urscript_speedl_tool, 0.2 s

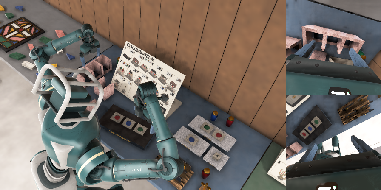R 50 1027 736, 0 100 0, 56 0 -83, 110. L -265 1170 1293, 0 100 0, 65 0 76, 110. Base. Camera 1308, 3 75 66, 100 -4 0

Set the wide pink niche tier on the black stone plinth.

speedl(in_tool([0.000, 0.000, 0.000, 0.00, 0.00, 0.00]), a=5) # right
rq_move(0) # right
speedl(in_tool([0.003, 0.003, 0.054, 0.00, 0.00, 0.00]), a=5) # left
rq_move(0) # left
set_base([0.000, 0.000, 0.00])
